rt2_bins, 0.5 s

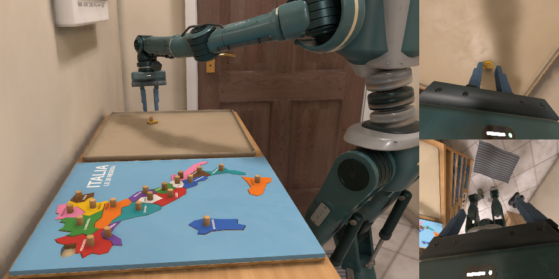R 331 -120 331, 0 0 -100, 0 -100 0, 110. L 575 412 63, -19 6 -98, 33 94 0, 27. Base. Camera -568 992 375, 77 -55 -32, -59 -81 0

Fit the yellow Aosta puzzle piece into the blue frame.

0 128 128 128 128 128 128 0 128 128 125 128 128 128 192 128 128 128
